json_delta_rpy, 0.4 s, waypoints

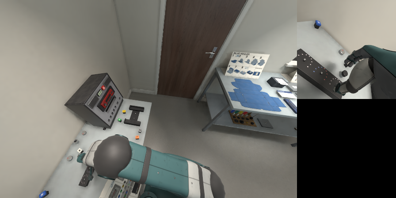R 1 620 106, 1 14 -99, -10 99 14, 64, tips 15 8 125, 21 87 125, 4 86 125. Base. Head 16 50. Camera 13 196 894, 61 18 -77, 28 -96 0

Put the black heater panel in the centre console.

{"arm": {"position": {"x": -40.9, "y": -8.6, "z": -36.4}, "rotation": {"roll": -4.8, "pitch": 0.8, "yaw": 2.4}, "grip": 0.67, "thumb": {"thumb_x": 0.1, "thumb_y": 0.9, "thumb_z": -0.1}, "index": {"index_x": -0.4, "index_y": 0.6, "index_z": -0.3}, "middle": {"middle_x": 0.1, "middle_y": -0.8, "middle_z": 0.2}}}
